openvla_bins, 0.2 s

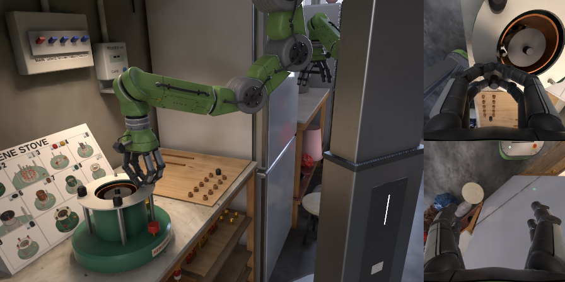R 479 -279 1432, 4 94 33, -91 17 -37, 126, tips 18 -74 147, 18 74 147, -18 74 147, -18 -74 147. L -180 106 822, 4 94 33, -90 -11 42, 0, tips 19 7 143, 18 -5 142, -18 -16 146, -18 15 146. Base. Camera 542, -4 -94 -33

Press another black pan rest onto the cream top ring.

128 128 128 128 128 128 255 128 128 128 128 128 128 128 128 128 128 128 128 128 130 129 128 128 128 0 128 128 128 128 128 128 128 128 128 128 128 128 128 128 128
